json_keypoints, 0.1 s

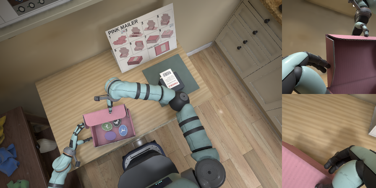R 478 16 1080, -55 42 -72, 74 -14 -66, 32, tips 13 18 104, 18 63 106, 3 62 105. L 440 182 984, 16 -86 -49, -83 16 -54, 73, tips 13 3 105, 18 -82 105, 4 -82 105. Base. Camera 262 -54 1940, 24 -12 -96, -45 -89 0
{"right": {"points": [544.6, -34.8, 1166.2, 459.0, 19.8, 1097.1, 497.7, 12.2, 1062.9], "thumb": [12.9, 17.9, 104.0], "index": [17.6, 63.0, 105.6], "middle": [3.4, 62.4, 105.3]}, "left": {"points": [421.5, 284.7, 1043.4, 402.1, 189.4, 959.2, 478.9, 174.7, 1009.2], "thumb": [12.9, 3.1, 104.7], "index": [18.1, -82.4, 105.3], "middle": [3.7, -82.3, 105.0]}, "base": [0.0, 0.0, 0.000]}

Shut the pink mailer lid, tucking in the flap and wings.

{"right": {"points": [539.2, -33.4, 1162.7, 455.0, 20.7, 1092.3, 490.9, 13.7, 1060.6], "thumb": [13.2, 22.2, 103.5], "index": [17.3, 63.1, 105.9], "middle": [3.5, 62.5, 105.0]}, "left": {"points": [421.8, 284.7, 1043.3, 402.4, 189.4, 959.1, 479.1, 174.7, 1008.9], "thumb": [13.1, 3.0, 104.7], "index": [18.1, -82.0, 105.6], "middle": [3.6, -82.7, 105.0]}, "base": [0.0, 0.1, 0.000]}
